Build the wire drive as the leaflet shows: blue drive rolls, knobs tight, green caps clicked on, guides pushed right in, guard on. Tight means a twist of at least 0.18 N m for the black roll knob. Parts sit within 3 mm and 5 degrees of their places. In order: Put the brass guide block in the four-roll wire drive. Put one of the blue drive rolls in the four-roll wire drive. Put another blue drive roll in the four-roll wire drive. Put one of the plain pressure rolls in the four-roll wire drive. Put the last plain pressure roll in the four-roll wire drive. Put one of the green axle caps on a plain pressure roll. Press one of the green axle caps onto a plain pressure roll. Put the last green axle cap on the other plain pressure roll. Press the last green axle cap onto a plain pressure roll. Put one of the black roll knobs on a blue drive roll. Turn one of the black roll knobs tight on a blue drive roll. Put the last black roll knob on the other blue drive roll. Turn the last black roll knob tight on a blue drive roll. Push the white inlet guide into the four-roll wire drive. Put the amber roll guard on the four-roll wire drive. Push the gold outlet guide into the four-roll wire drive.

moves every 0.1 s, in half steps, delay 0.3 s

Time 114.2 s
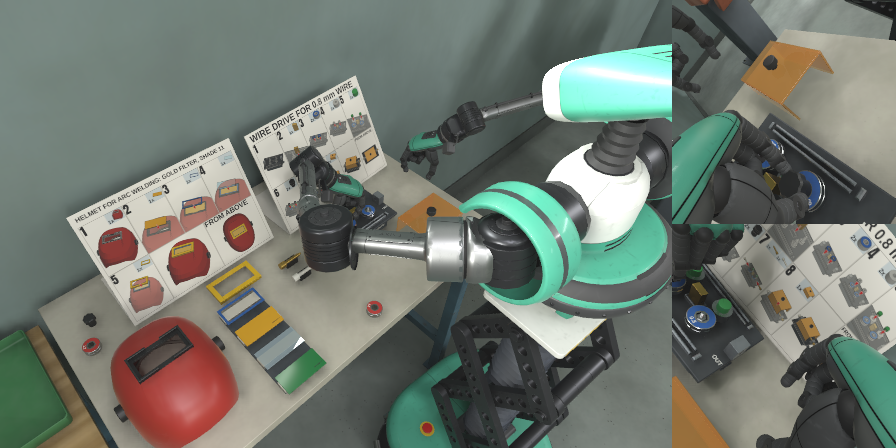C548 R555720498500600500410500545032t515514624i515579625m506544574r490540566l479539559e660662507 L509733468500600500405500468010t519472624i516437625m506455563r489457556l478458551e497663385

L498496500500528500500
L498496500500534500500
L500496500500530500500t493466484
L500496498500522500500
L500496498500518500500
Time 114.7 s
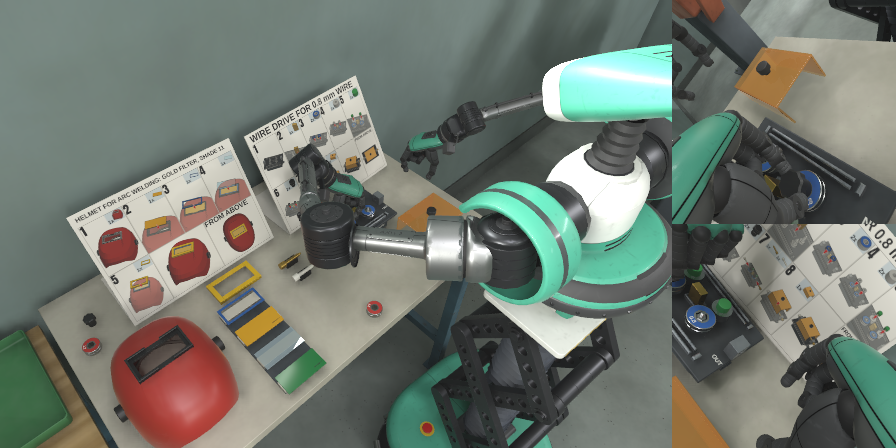C548 R555720498500600500410500545032t515514624i515579625m506544574r490540566l479539559e660662507 L508733468500600500402500480010t519471624i515437625m506455563r489457556l478458551e499663389

L500500500500496500500
Lt491466485i507539479
hold
hold
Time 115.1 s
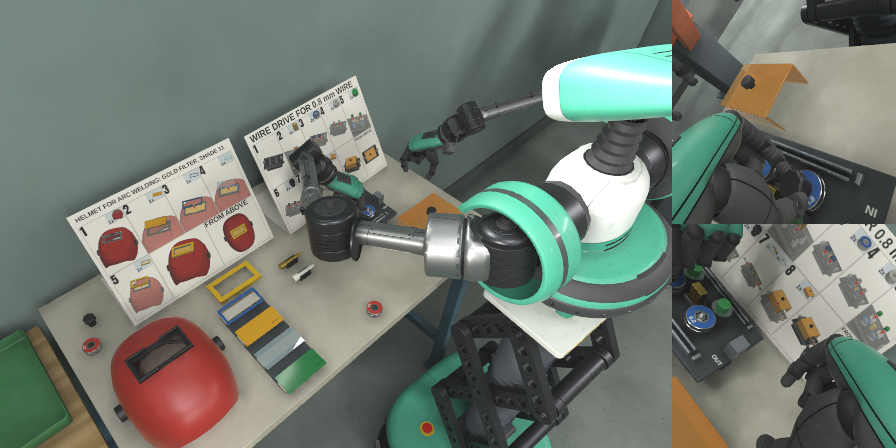C548 R555720498500600500410500545032t515514624i515579625m506544574r490540566l479539559e660662507 L509733468500600500400500494010t519471624i515437625m506455563r489457556l478458551e499664391

hold
L500498500t497477492i505527489
L500496500t498494499i501507499
Lt500501500i501499500
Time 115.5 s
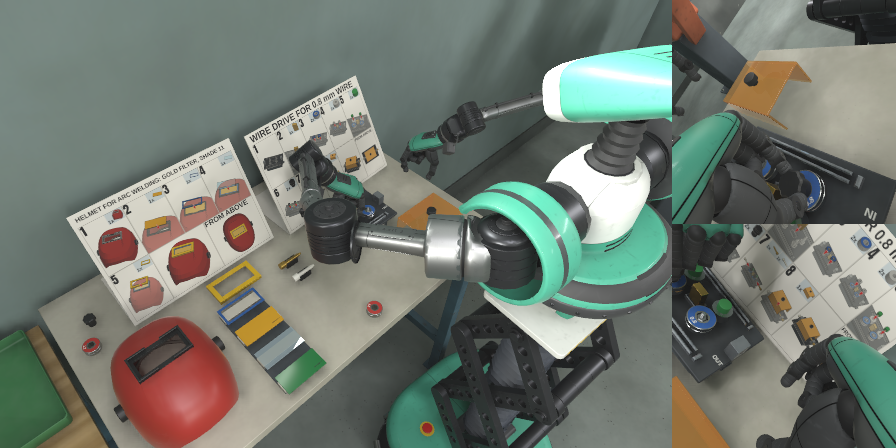C548 R555720498500600500410500545032t515514624i515579625m506544574r490540566l479539559e660662507 L509733468500600500401500488010t518471624i516437625m506455563r489457556l478458551e499664390

L500496500i500499500
L500496500t499501499i500499499
L500490498500500500500t499502500i500499500
L492470497500490500500t499506500i501494500m500500502r500501502l500501501
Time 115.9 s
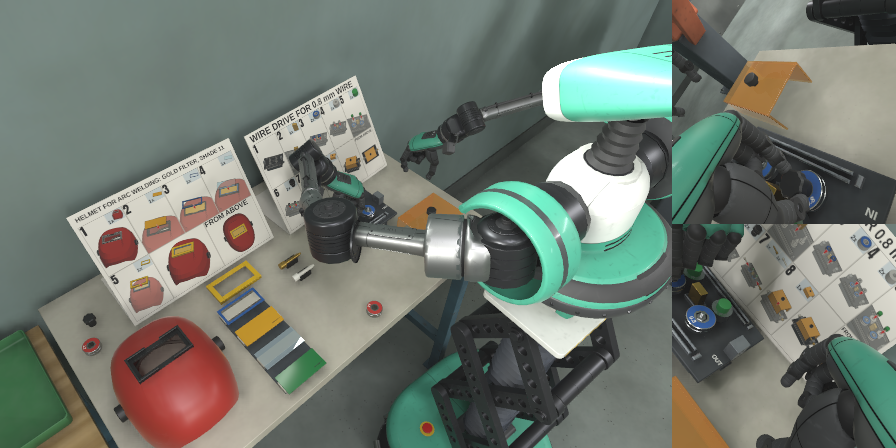C548 R555720498500600500410500545032t515514624i515579625m506544574r490540566l479539559e660662507 L508733468500600500401500489014t519473624i515434626m506455563r489457556l478458551e499664390

L482452493500476500500t498511501i500488500m500501506r500502506l501502505
L461458487500448500500t498513501i500486500m500502507r500501504l500501503
L444480478500424500500t498509500m500501507r501503504l501501505e480480415
L432492472500412500500m500500505r500501505l500500503e484480409
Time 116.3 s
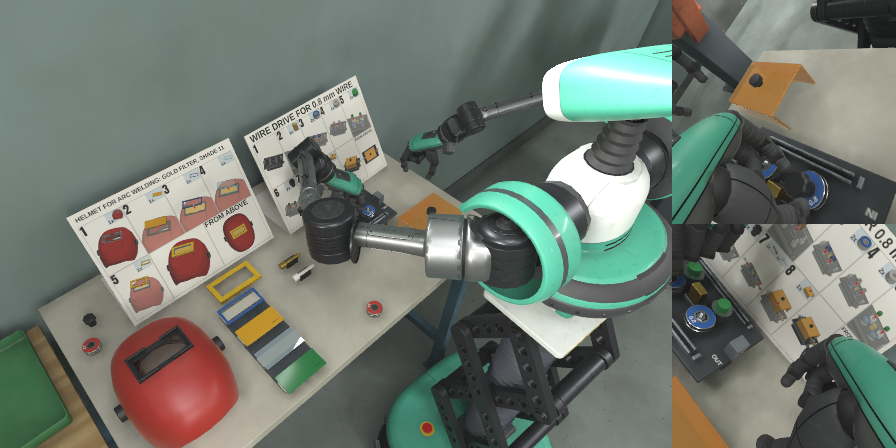C548 R555720498500600500410500545032t515514624i515579625m506544574r490540566l479539559e660662507 L507727467500600500402500482022t517479624i516428626m506456566r490459558l478459552e498662387

L430494475500410500500e490482412
L432494476500410500500m500499502r500499503l500500502e496482416
L434496476500410500500
L434492476500412502500m500500501r500500501
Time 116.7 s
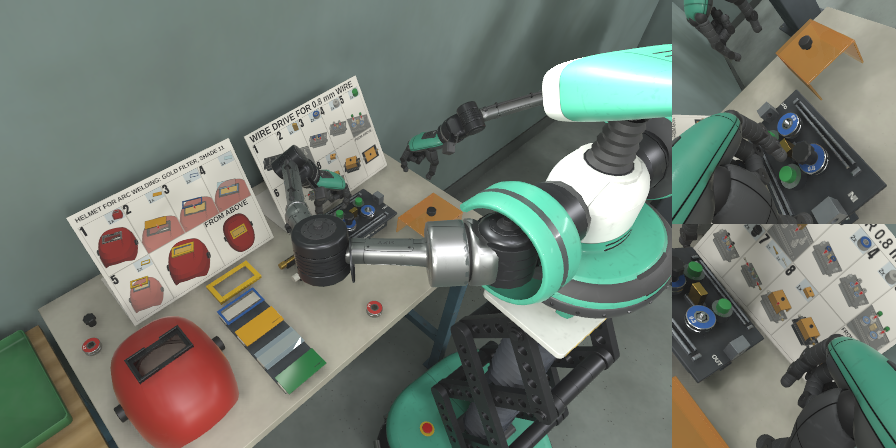C548 R555720498500600500410500545032t515514624i515579625m506544574r490540566l479539559e660662507 L494724463500600500428500431035t516488624i515418626m506457573r490460564l478460557e495658370

L438496476500416502500
L449494481500430502500l501501501
L463496488500450500500
L480498495500472500500
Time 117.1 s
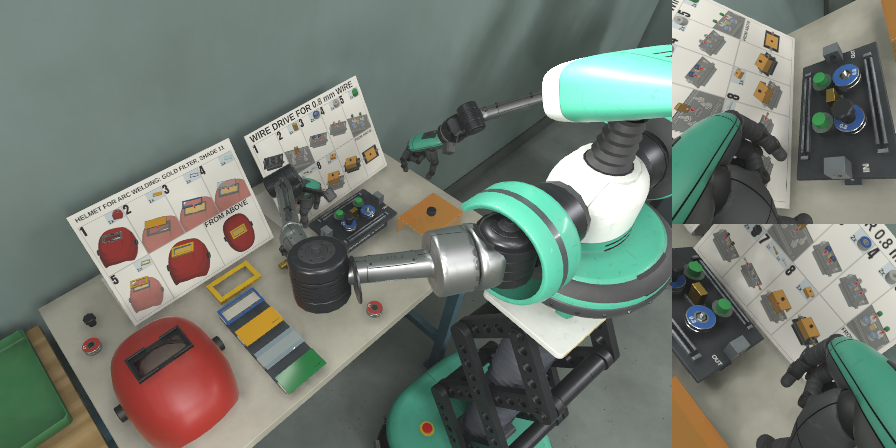C548 R555720498500600500410500544032t515514624i515579625m506544574r490540566l479539559e660662507 L481723458500600500481500402036t515488624i515418626m506456574r490460566l478460559e495654357

L494500498
hold
hold
hold
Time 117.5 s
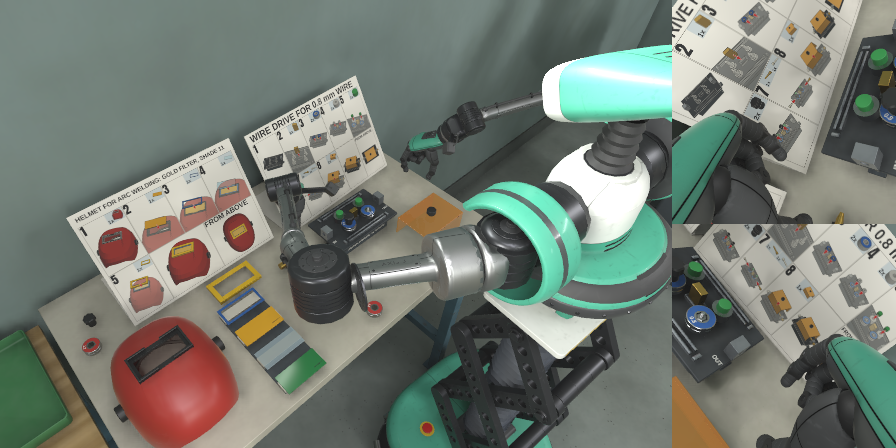C548 R555720498500600500410500545032t515514624i515579625m506544574r490540566l479539559e660662507 L476723457500600500505500400036t515488624i515418626m506457574r490460566l479461559e495653353

hold
B499503499
B498509496
B497516493
B497522491
B495528489
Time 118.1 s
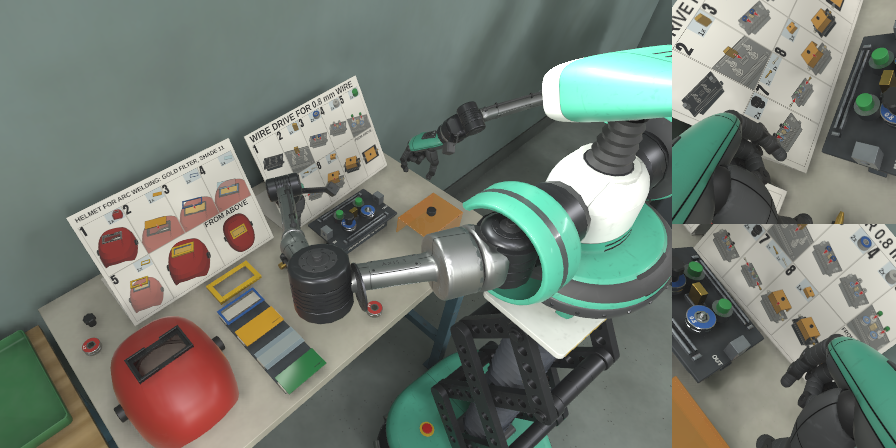C548 R555720498500600500411500545032t515514624i515579625m506544574r490540566l479539559e659662506 L475723456500600500504500400036t515488624i515418626m506457574r490460566l479461559e494653353

B494534486
B493540483
B493544481
B492548480
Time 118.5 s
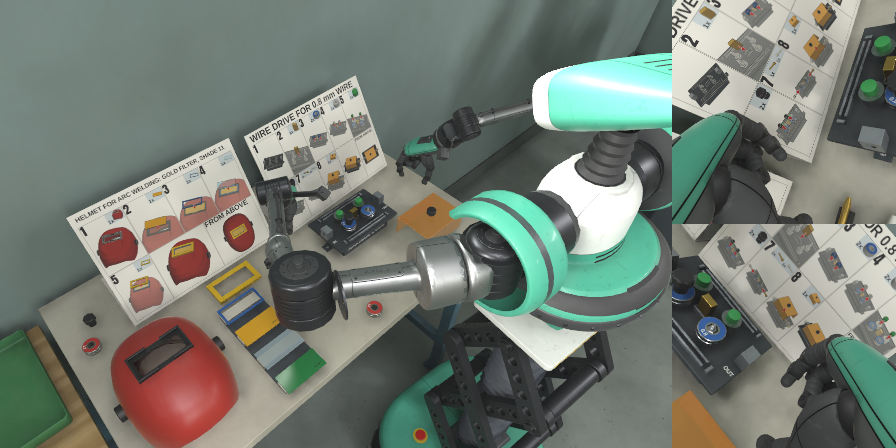C548 R550720491500600500412500548032t515514624i515579625m506544574r490540566l479539559e655662496 L469723452500600500501500400036t515488624i515418626m506457574r490460566l479461559e485653348

B492551479
B491553478
B491554478
B491555477
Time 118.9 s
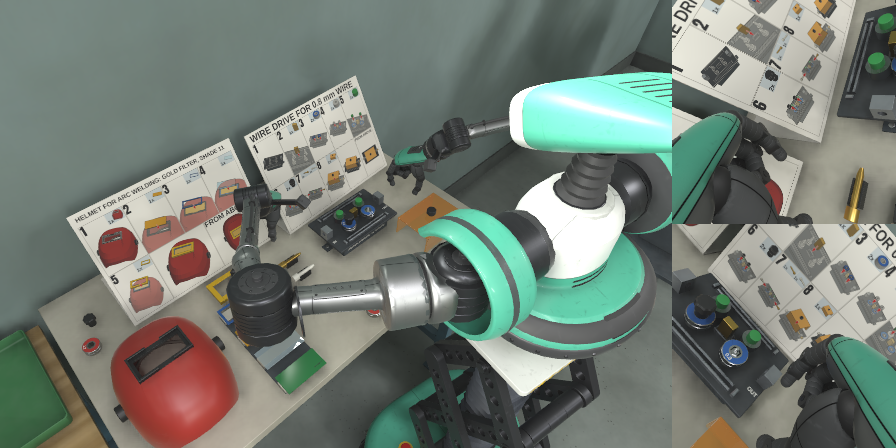C548 R542720480500600500415500552032t515514624i515579625m506544574r490540566l479539559e647662480 L459723446500600500496500400036t515488624i515418626m506457574r490460566l479461559e469653342

B491554477
B491553478
B491551479
B492548480
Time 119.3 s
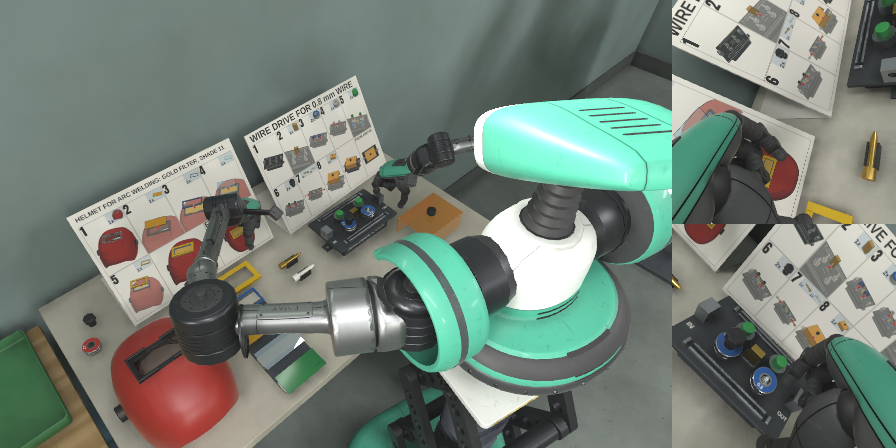C548 R532720468500600500418500558032t515514624i515579625m506544574r490540566l479539559e637662461 L447723440500600500489500401036t515488624i515418626m506457574r490460566l479461559e451653335

B493544482
B494539484
B494534486
B495528488
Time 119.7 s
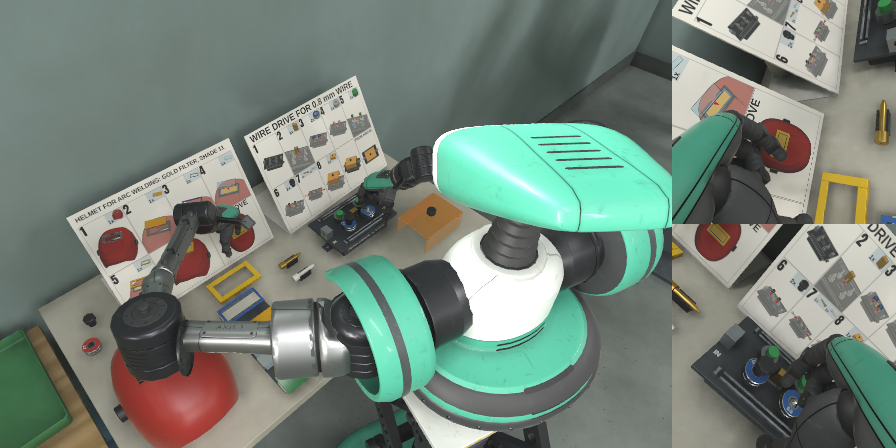C548 R522720458500600500422500562032t515514624i515579625m506544574r490540566l479539559e627662445 L436723434500600500484500401036t515488624i515418626m506457574r490460566l479461559e433653330

B496523490
B497516493
B498509497
hold
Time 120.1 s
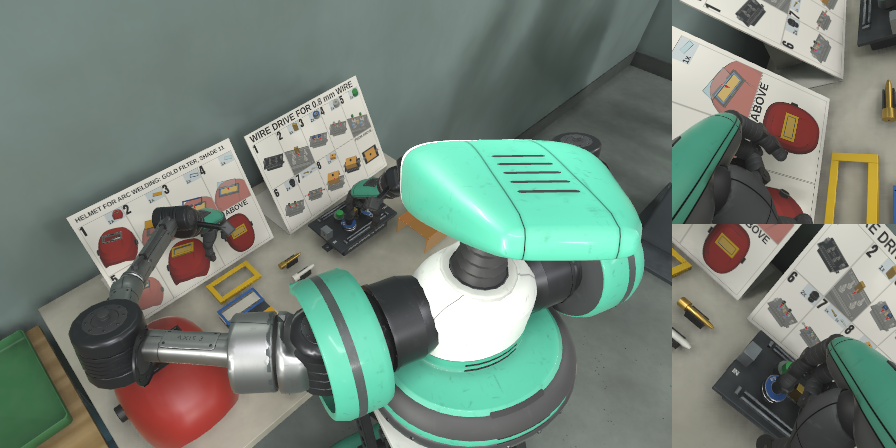C548 R516720452500600500424500565032t515514624i515579625m506544574r490540566l479539559e620662436 L429723432500600500480500402036t515488624i515418626m506457574r490460566l479461559e423653327

hold
hold
hold
hold
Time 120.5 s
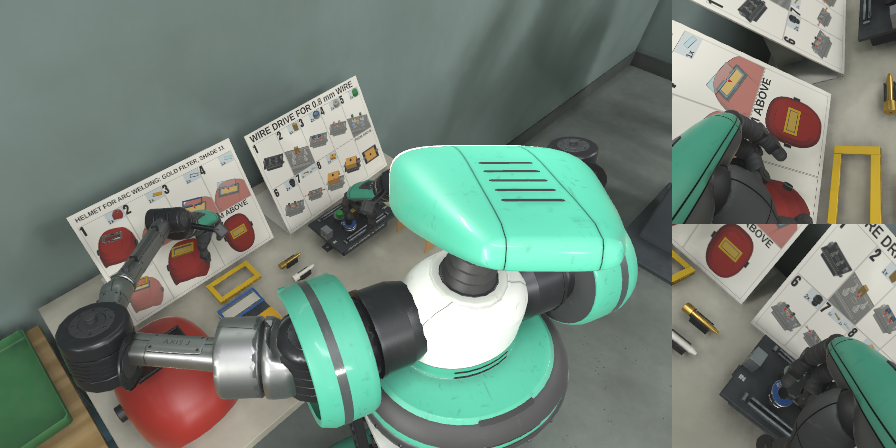C548 R515720451500600500425500566032t515514624i515579625m506544574r490540566l479539559e618662434 L428723431500600500479500402036t515488624i515418626m506457574r490460566l479461559e421653327

L468498476500490500500
L437494454500478500500
L409492434500468500500
L401490424500462500500
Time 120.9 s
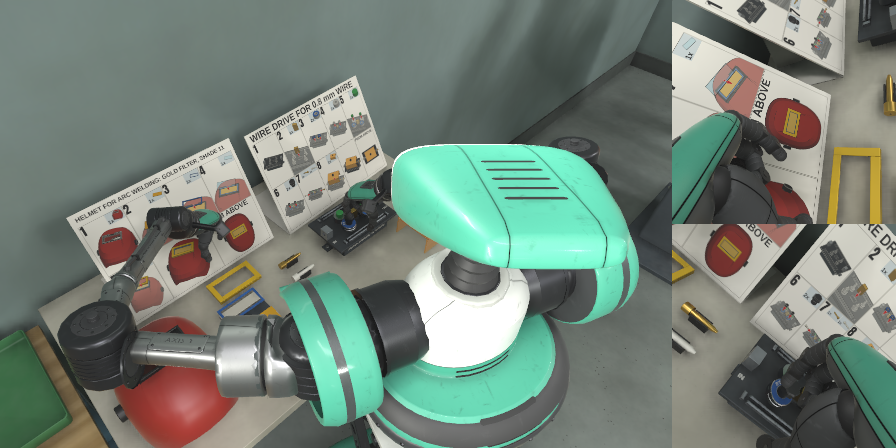C548 R515720452500600500425500566032t515514624i515579625m506544574r490540566l479539559e619662434 L426723430500600500482500402036t515488624i515418626m506457574r490460566l479461559e421653325

L392490419500460500500
L390490419500460500500
L391492421500460500500
L393492421500462500500
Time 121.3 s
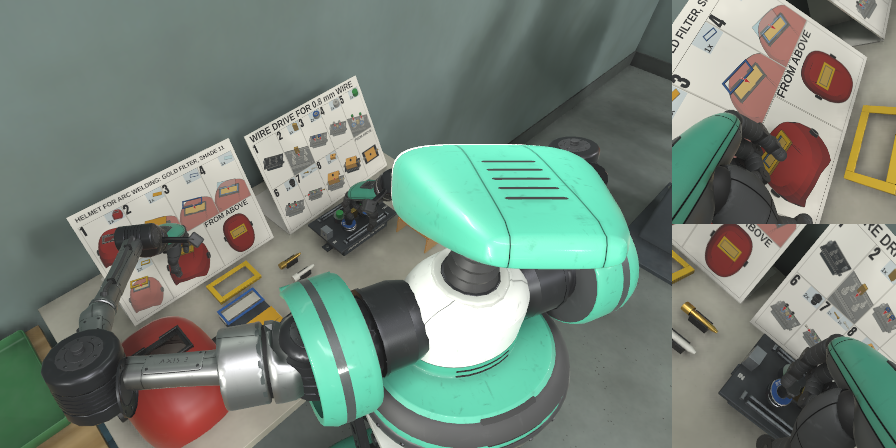C548 R515720451500600500424500566032t515514624i515579625m506544574r490540566l479539559e619662434 L406721415500600500507500400036t515488624i515418626m506457574r490460566l479461559e422652311

L393492421498462500500
L391494425498460500500
L392518443500462502500
L396546469500464502500
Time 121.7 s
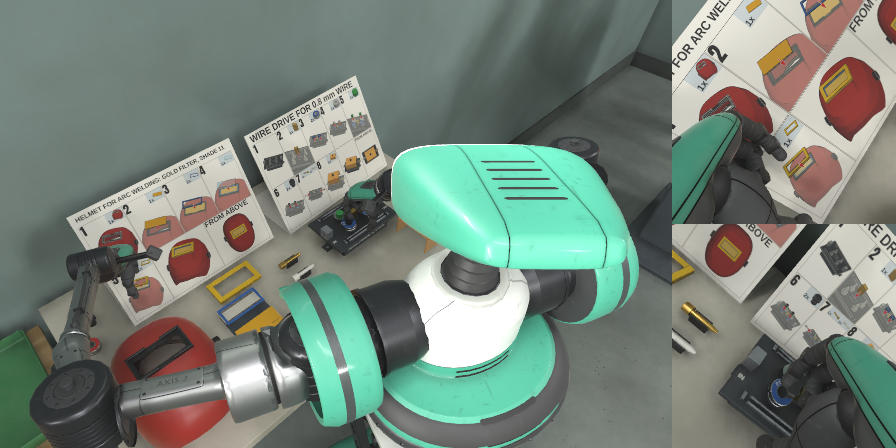C548 R515720452500600500425500566032t515514624i515579625m506544574r490540566l479539559e619662434 L384720399501600500534500406036t515488624i515418626m506457574r490460566l479461559e424651301

L416578508500472500500
L438594536498480500500e482524597
L459586545498488502500
L470558538500492504500
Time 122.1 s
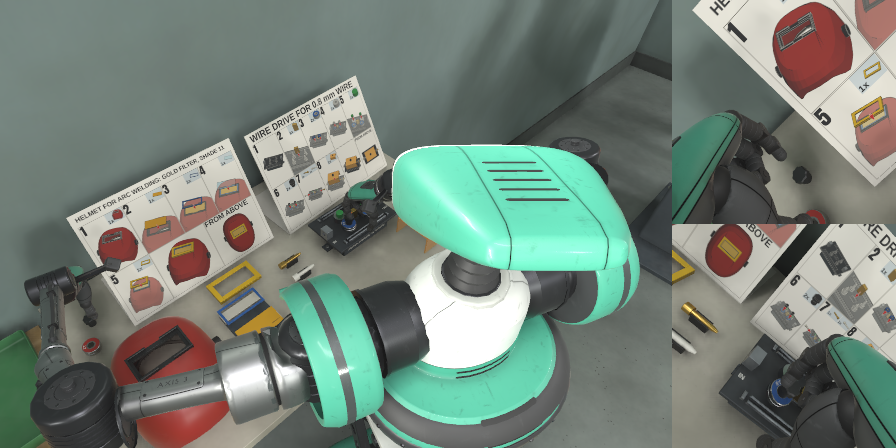C548 R515720451500600500425500566032t515514624i515579625m506544574r490540566l479539559e619662434 L363727392501600501556500417036t515488624i515418626m506457574r490460566l479461559e422653307

L487534519
hold
hold
hold
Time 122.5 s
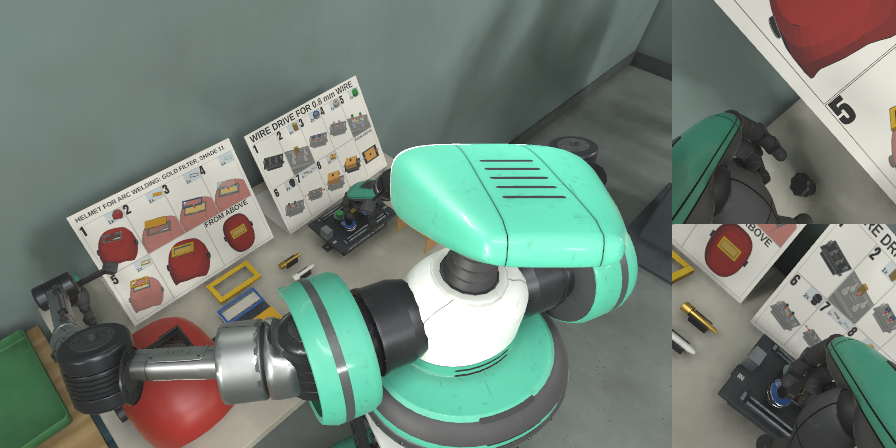C548 R515720452500600500424500566032t515514624i515579625m506544574r490540566l479539559e619662434 L356741399501600500561499421036t515488624i515418626m506457574r490460566l479461559e421658322

hold
hold
L500500502
L500500502
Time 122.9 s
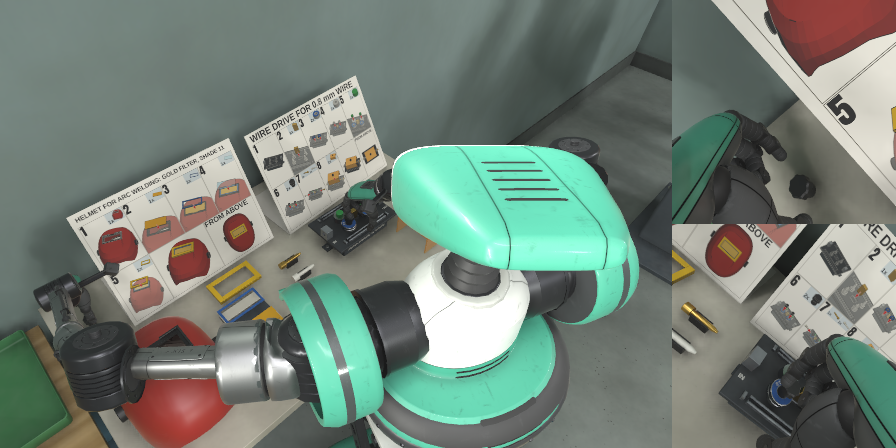C548 R515720451500600500425500566032t515514624i515579625m506544574r490540566l479539559e619662434 L356741399501600500561500421036t515488624i515418626m506457574r490460566l479461559e421658322

hold
hold
L494512502500492500500t500494500i500505500
L486526503500482502500t500489500i500511500
L482538503500480502500t500488500i500512500
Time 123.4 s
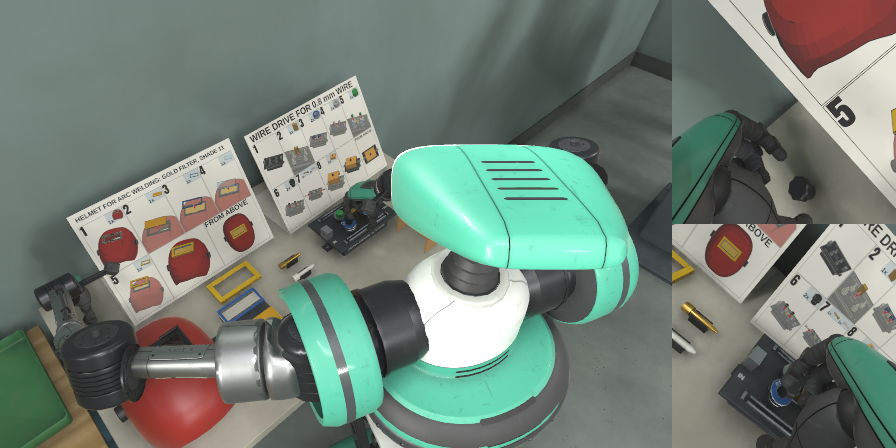C548 R515720451500600500425500566032t515514624i515579625m506544574r490540566l479539559e619662434 L356741400500600500561500421036t515488624i515418626m506457574r490460566l479461559e421658322

L486540503500484502500t500490500i500513500
L492536501500490500500t500491500i500511500
L496528498t500491500i500506499
L498514498t500501500i500503499
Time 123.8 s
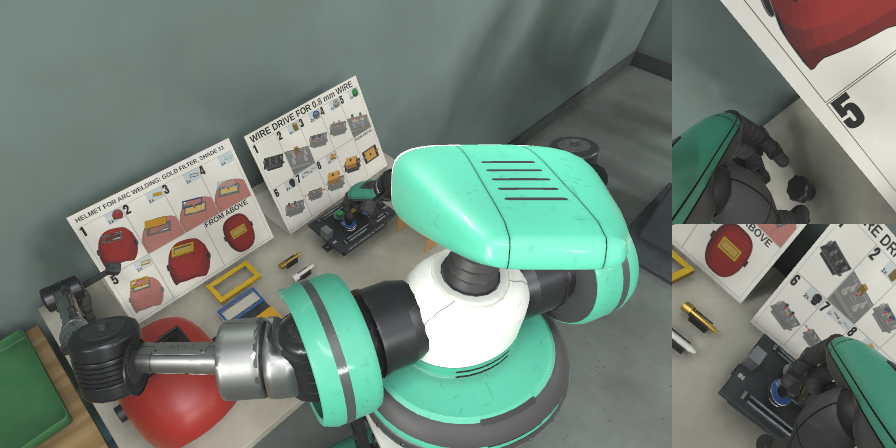C548 R515720452500600500425500566032t515514624i515579625m506544574r490540566l479539559e619662434 L354747400500600500569500428020t515478624i515429626m506457574r490460566l479461559e422662328

L500506500t500497499i501507498m500500498r500499499l500500499
Lt500492497i501512497m500500497r500500497l500500497
Lt501489497m500500497l501500497
Lt501487497i502512497m500500497r500500497
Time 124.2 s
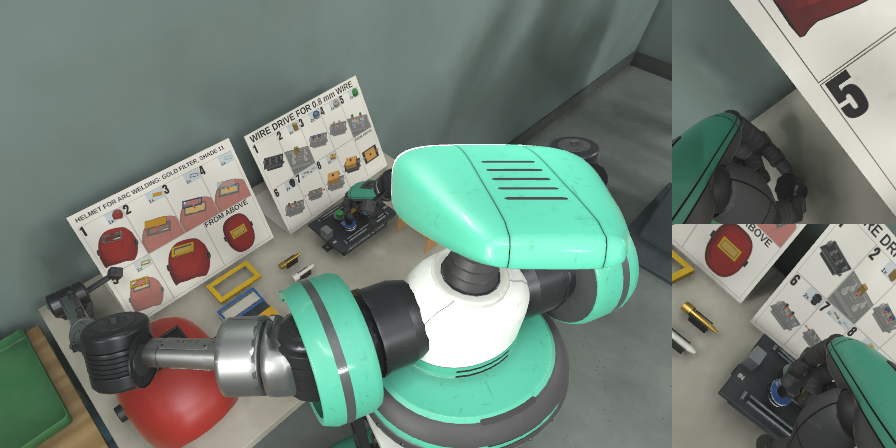C548 R515720451500600500425500566032t515514624i515579625m506544574r490540566l479539559e619662434 L353751400500600500571500430012t515473625i515436625m506457574r490460566l479461559e422664330

Lm500500497r500500497l501499498
Lt501490498i502509498r500500498l500500498
Lt500497499i500503499m500500501r500500501l500501500
Lt500501500i499500500m500500502l500501501
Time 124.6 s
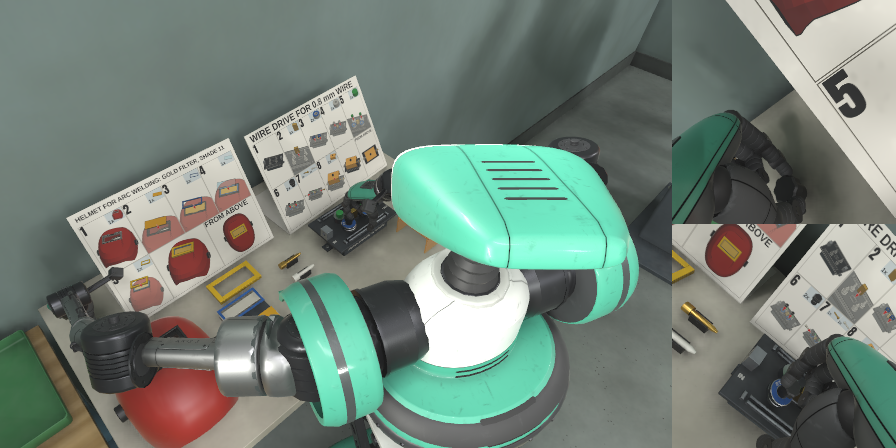C548 R515720452500600500425500566032t515514624i515579625m506544574r490540566l479539559e619662434 L353751400500600500571500430010t515473624i516438625m506456570r490460562l479461556e422664330

Lt500502500i499499500
Lt500502500i500498500
Lt500502500i500497500
Lt500502500
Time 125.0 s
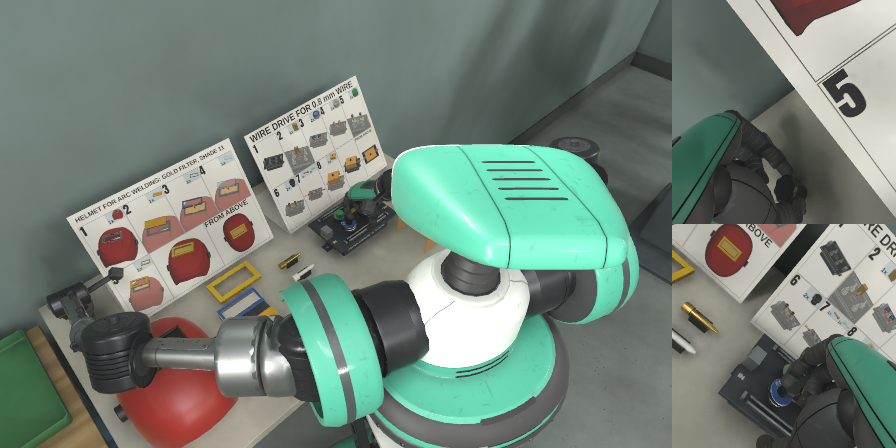C548 R515720452500600500425500566032t515514624i515579625m506544574r490540566l479539559e619662434 L353751400500600500571500430013t515475624i515437626m507456571r490460563l479461556e422664330

Lt500501500i500496500m500500501r500500501l500500501
Lt500499500m500500502r500500502l500500502
Lt500499500
Lm500500502r500500502l501500502
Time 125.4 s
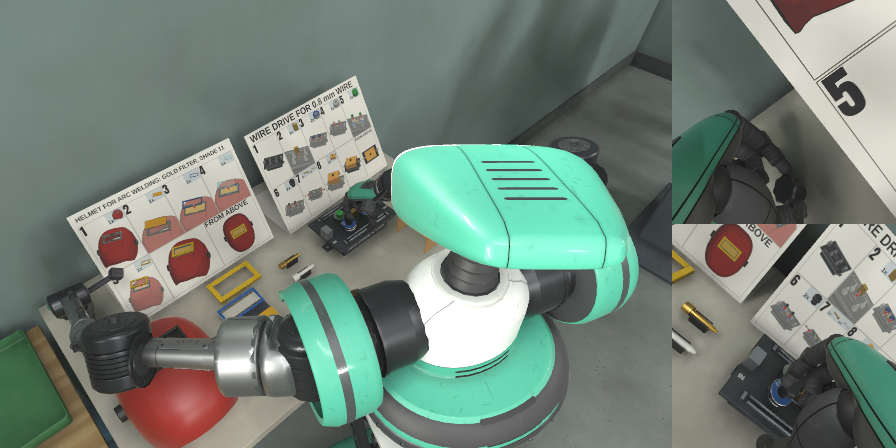C548 R515720451500600500425500566032t515514624i515579625m506544574r490540566l479539559e619662434 L353752400500600500571500430016t515476624i515434626m507456571r490460563l479461556e422664330

L496500496i500499500
L493500492l500500501
hold
hold
hold
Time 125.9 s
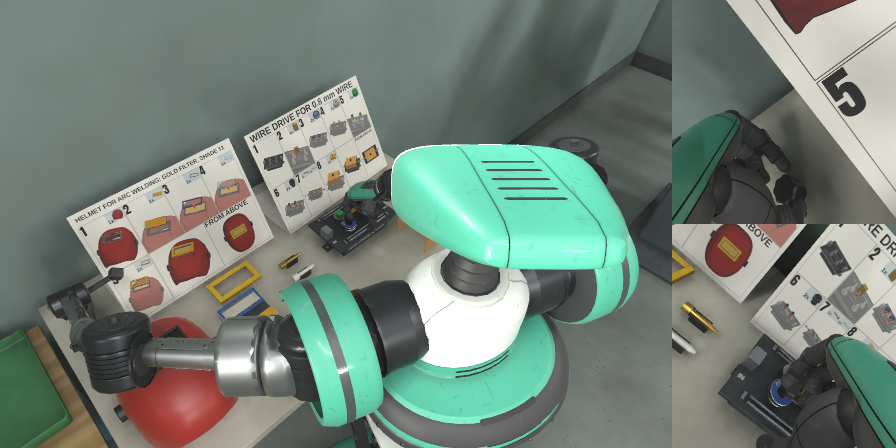C548 R515720452500600500425500566032t515514624i515579625m506544574r490540566l479539559e619662434 L353752400500600500571500430017t515476624i516431626m507456574r490460566l479461559e423664330

hold
L500498500
hold
L500496498
hold
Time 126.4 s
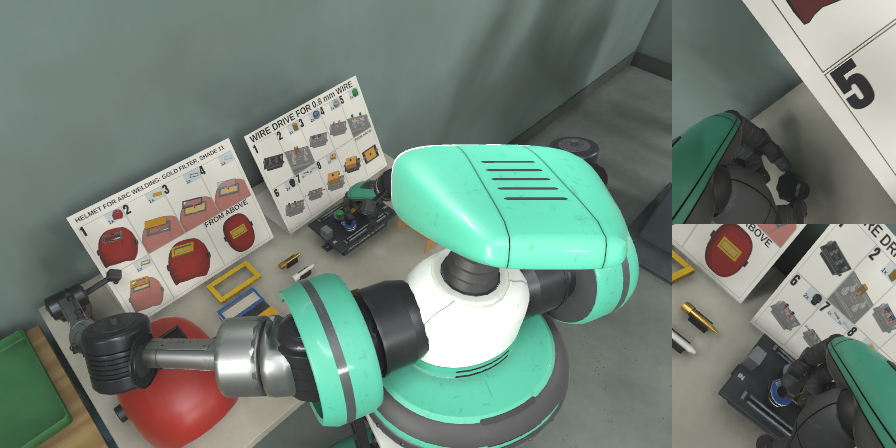C548 R515720452500600500425500566032t515514624i515579625m506544574r490540566l479539559e619662434 L352752399500600500571500430017t515476624i516431626m507456574r490460566l478461559e422664330

hold
hold
L500500500t500496500i500505500
hold
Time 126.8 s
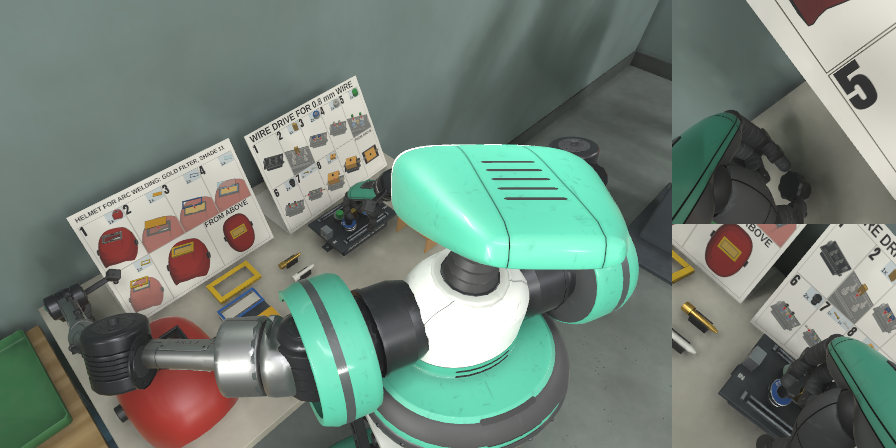C548 R515720451500600500425500566032t515514624i515579625m506544574r490540566l479539559e619662434 L352751399500600500571500430017t515476624i516431626m507456574r490460566l478461559e422664329

Lt500496500i500506500
Lt500499500i500503499
Lt501494499i501507498m500500499r500499499l501499499
Lt501488497i502511496m500500497r500500497l501500497
Lt501487496i501512496l501500497
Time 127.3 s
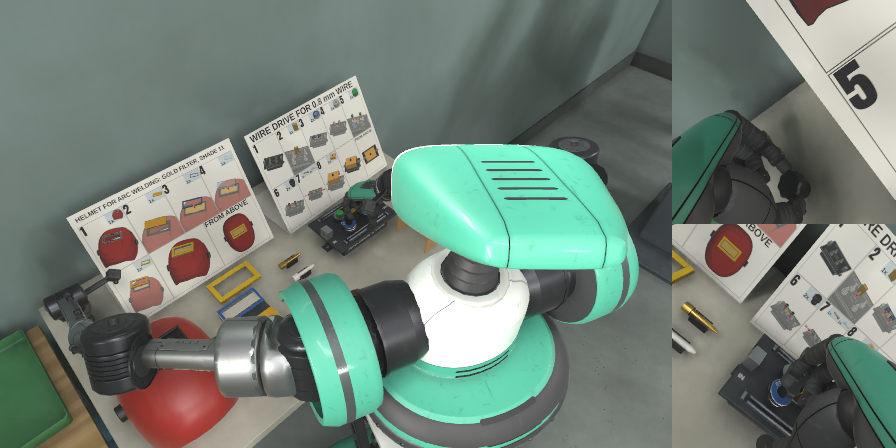C548 R515720451500600500425500566032t515514624i515579625m506544574r490540566l479539559e619662434 L352751399500600500571500430013t515474625i515434626m507456574r490460566l478461559e422664329

Lt501486497i501512497m500500497r500500497l501500497
Lt501487497m500500497r500500497l501499498
Lm500500497r500500497l500500498
Li502513496m500500497r500500497l500500498
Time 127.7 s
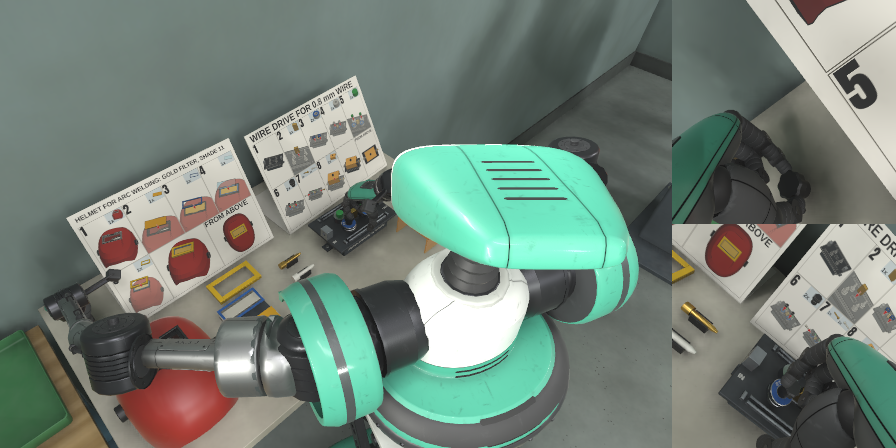C548 R515720452500600500425500566032t515514624i515579625m506544574r490540566l479539559e619662434 L352751399500600500571500430011t515472624i515436625m507456571r490460563l479461556e422664329

hold
Lm500500497r500499497l500499498
L502480500
L506448498m500500497
L523418490500498500500r499499499l500499499
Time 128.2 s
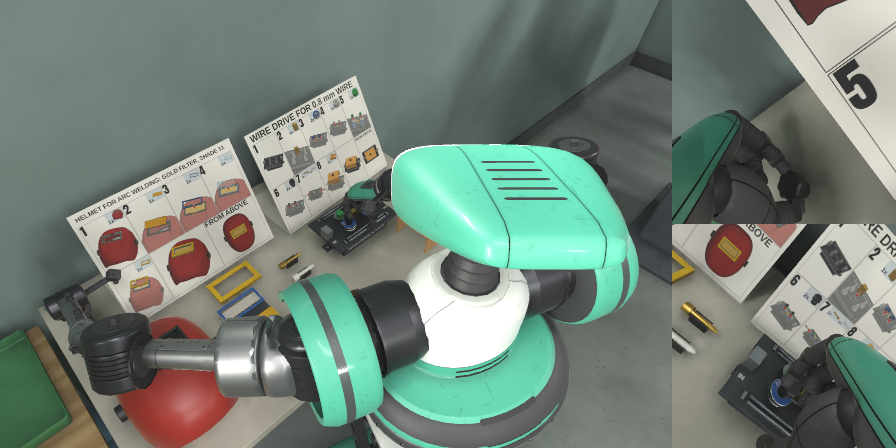C548 R515720451500600500425500566032t515514624i515579625m506544574r490540566l479539559e619662434 L352751399500600500571500430011t515472624i515436625m507456567r491460559l479461553e422664329

L553404482500494500500
L579400477500492498500m500499499r499499499l500499499
L591402476500490498500
L597414486500488498500
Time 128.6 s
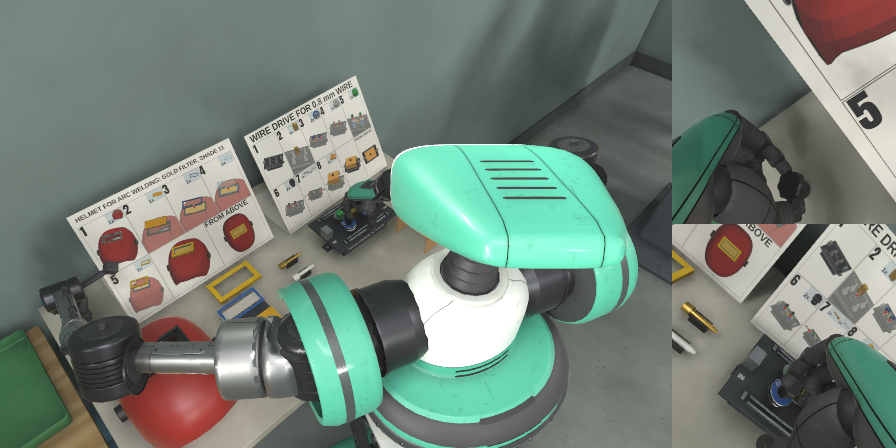C548 R515720452500600500425500566032t515514624i515579625m506544574r490540566l479539559e619662434 L355740398500600500572500431011t515472624i515436625m507456564r490459557l479459552e421656318

L608432501498484498500r500498499
L618458520498478498500
L623484538498472498500
L623502548498470498500
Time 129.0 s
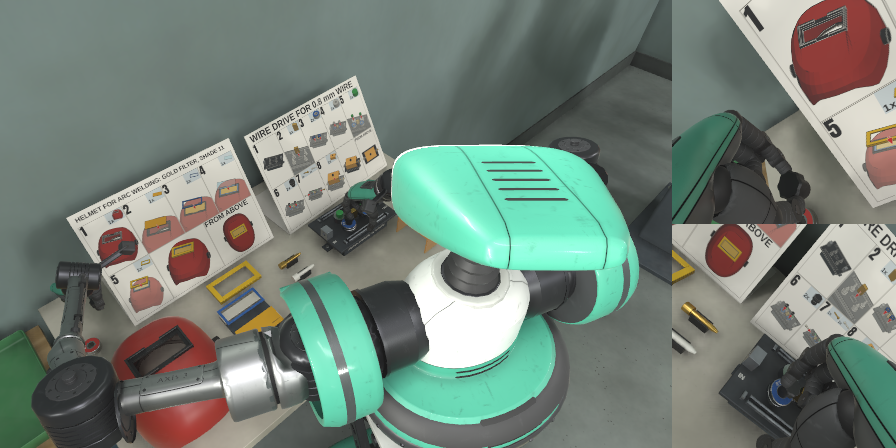C548 R515720451500600500424500566032t515514624i515579625m506544574r490540566l479539559e619662434 L374721394500600501577501436012t515472624i515436625m507455563r490458556l478458551e424651301

L624508552498470498500e482498567
L624510554500470500500e484494585
L624510554500470500500
L626512552498470498500
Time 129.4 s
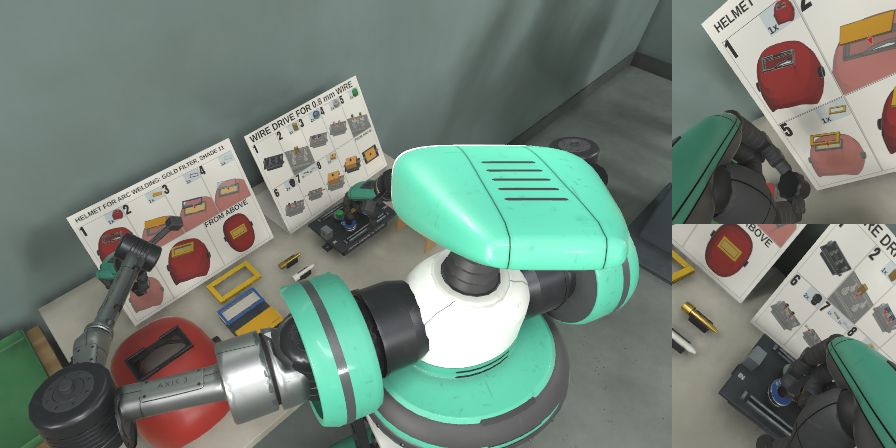C548 R515720451500600500425500566032t515514624i515579625m506544574r490540566l479539559e619662434 L398718401500600501588500452012t515472624i515436625m507455563r490457556l478458551e422651307

L626510552498470498500
L622510552498470500500e515506629
L618510550500470500500e527506631
L605508543500474498500
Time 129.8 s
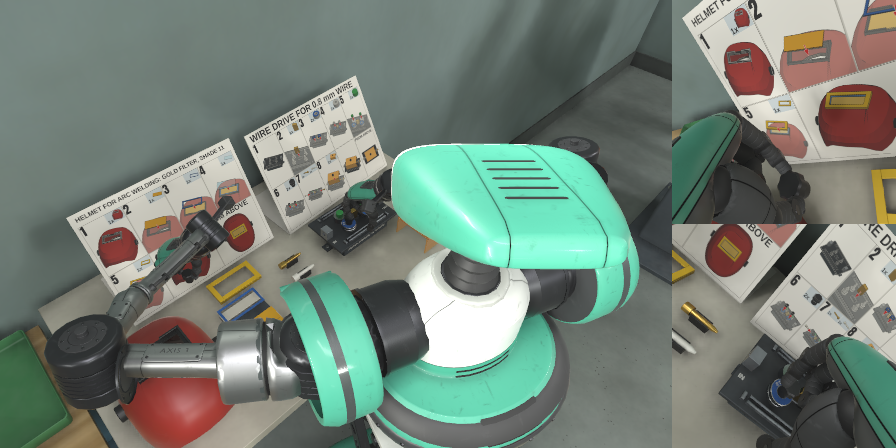C548 R515720451500600500425500566032t515514624i515579625m506544574r490540566l479539559e618662434 L423720412500600501596500472012t515472624i515436625m507455563r490457556l478458551e421652329

L582506533500480498500
L551502521500488500500
L523502511500494500500
hold
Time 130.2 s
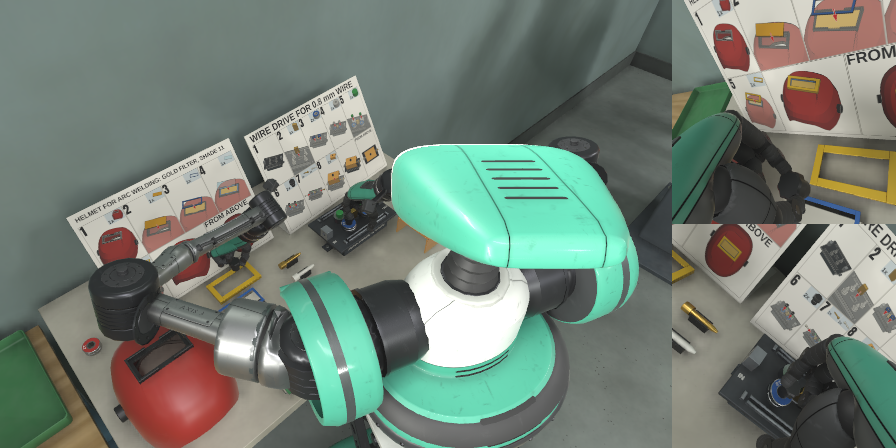C548 R515721452500600500424500566032t515514624i515579625m506544574r490540566l479539559e619662434 L446722421500600501600500491012t515472624i515436625m507455563r490457556l478458551e427654351

hold
hold
hold
hold
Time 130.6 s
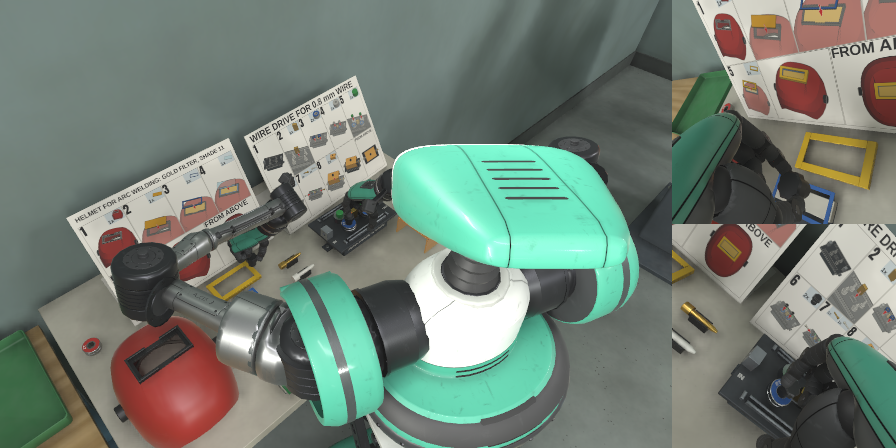C548 R515720451500600500424500566032t515514624i515579625m506544574r490540566l479539559e619662434 L450723423500600500600500496012t515472624i515436625m507455563r490457556l478458551e428654354

B501495502
B503486506
B505475510
B507466514
B509457518
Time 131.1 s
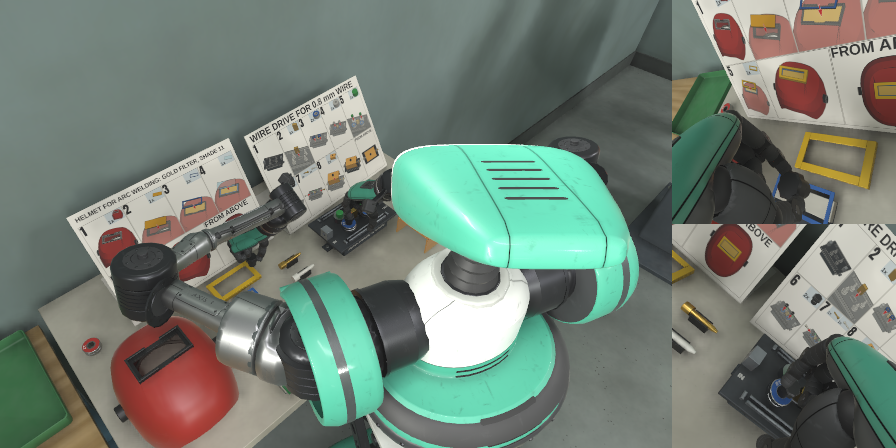C548 R515720452500600500424500565032t515514624i515579625m506544574r490540566l479539559e620662436 L451723423500600501600500496012t515472624i515436625m507455563r490457556l478458551e430654355

B511449522
B512442525
B513437527
B514434529
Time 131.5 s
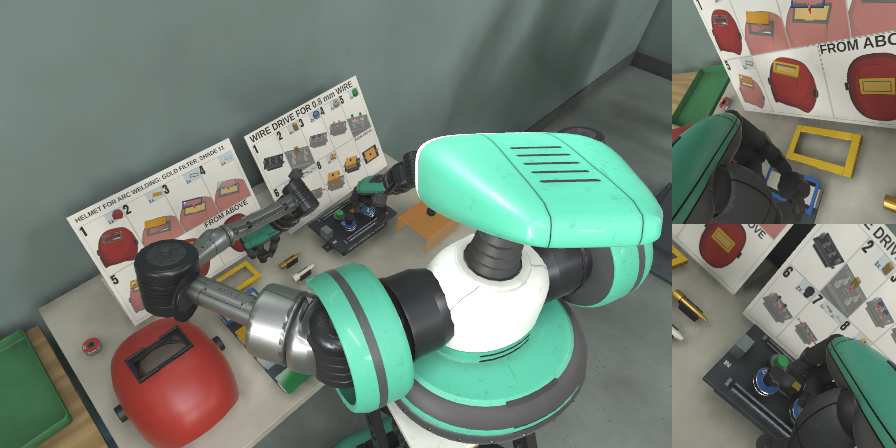C548 R523720459500600500422500562032t515514624i515579625m506544574r490540566l479539559e629662449 L460723428500600501600500500012t515472624i515436625m507455563r490457556l478458551e443654359

B515432529
B515431529
L500500500 B515433528
B514436528
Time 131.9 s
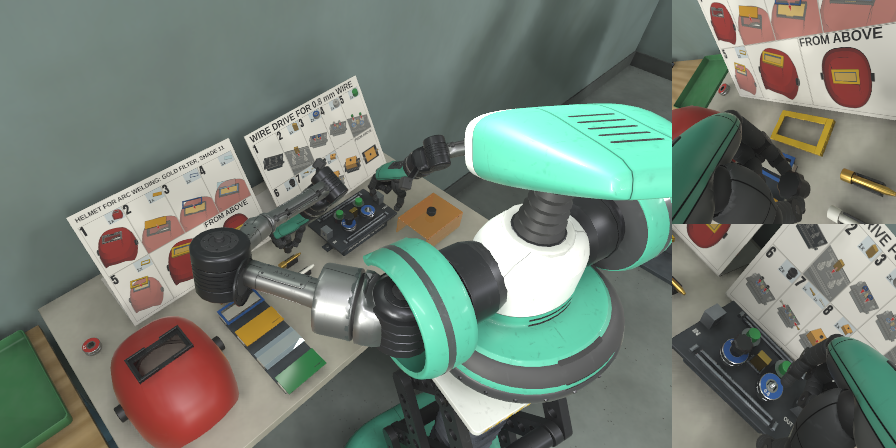C548 R536720472500600500417500556032t515514624i515579625m506544574r490540566l479539559e642662471 L475723436500600501600500508012t515472624i515436625m507455563r490457556l478458551e464654366

B513441525
B511447523
B510455519
B507464516
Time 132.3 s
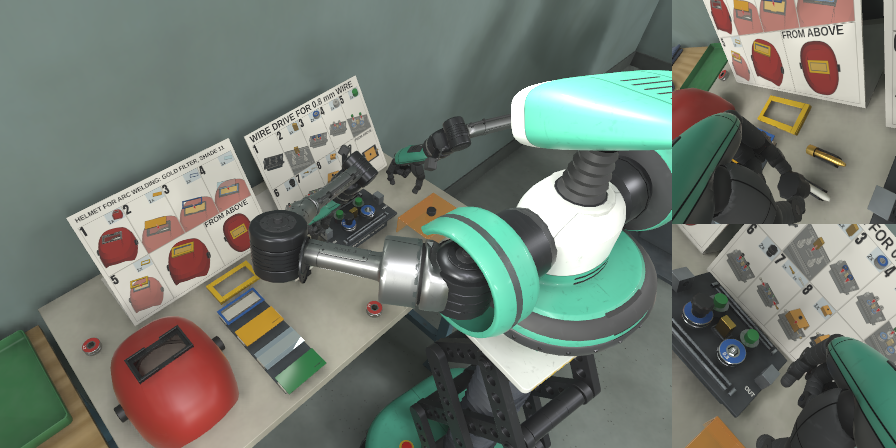C548 R547720488500600500413500549032t515514624i515579625m506544574r490540566l479539559e653662494 L490723447500600500599500516012t515472624i515436625m507455563r490457556l478458551e484654376

B505473511
B503484507
Lt501487496i502511497
hold
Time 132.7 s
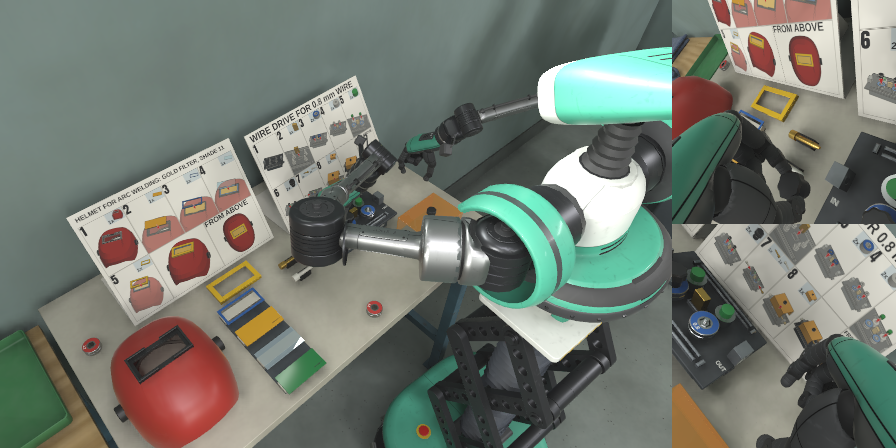C548 R554721498500600500410500544032t515514624i515579625m506544574r490540566l479539559e659662508 L499723454500600500598500521012t515472624i515436625m507455563r490457556l478458551e495654382

hold
hold
hold
R525500518 L526496526
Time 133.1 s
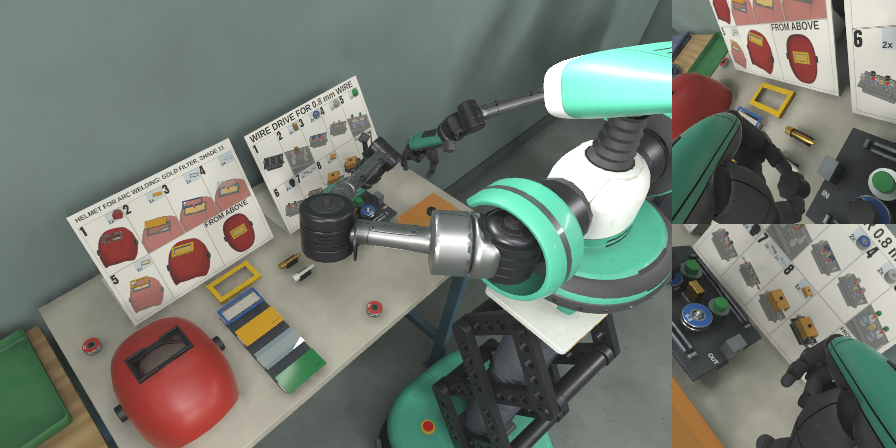C548 R555720499500600500410500544032t515514624i515579625m506544574r490540566l479539559e659662509 L500723455500600500598500522012t514472624i516436625m507455563r490457556l478458551e496654382

R542502531 L545496551
R548502535 L565494576
R540500527 L576494587e539506602
R525500516 L580500589e549508605
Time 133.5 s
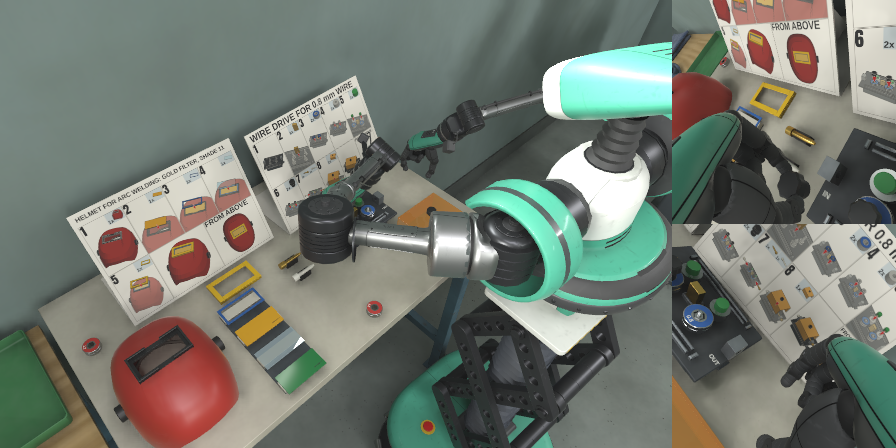C548 R558720501500600500410500544032t515514624i515579625m506544574r490540566l479539559e664662509 L503723458500600501598500522011t514472624i516435625m507455563r490457556l478458551e498655388

R511500507 L571510579e552512593
L545528551500500500500
L520538523
L504530504
